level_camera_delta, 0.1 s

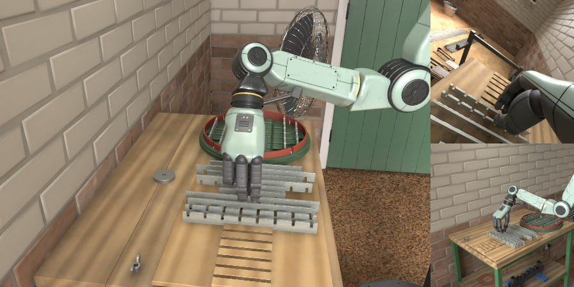R 69 439 672, 1 100 1, -21 1 -98, 8, tips 19 43 148, 31 69 150, 8 70 150, -14 48 80. Base. Camera 514, 0 44 90, 100 1 0

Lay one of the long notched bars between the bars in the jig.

R497513478499495501500t500500500r500500500 B500500500
